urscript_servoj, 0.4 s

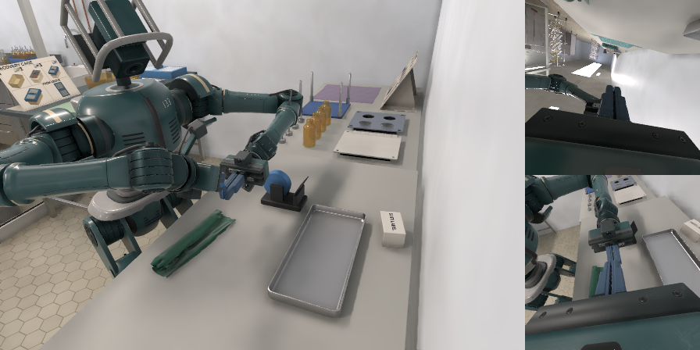R joints 108 46 -101 92 -23 65 -72, 449 -67 1098, -22 83 -51, 97 26 0, 2. L joints 83 45 -93 117 -47 3 129, 444 -44 1045, 26 -96 -12, 97 26 0, 2. Torso joints 353. Base. Camera 933 -485 1440, -57 67 -48, 77 63 -5
servoj([1.8794, 0.8001, -1.7671, 1.6056, -0.3990, 1.1413, -1.2613]) # right
rq_move(252) # right
servoj([1.4458, 0.7849, -1.6234, 2.0414, -0.8185, 0.0553, 2.2456]) # left
rq_move(251) # left
set_torso([0.353])
set_base([0.000, 0.000, 0.0000])

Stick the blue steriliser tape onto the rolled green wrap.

servoj([1.8918, 0.7957, -1.7724, 1.6073, -0.4123, 1.1434, -1.2503]) # right
rq_move(247) # right
rq_move(246) # left
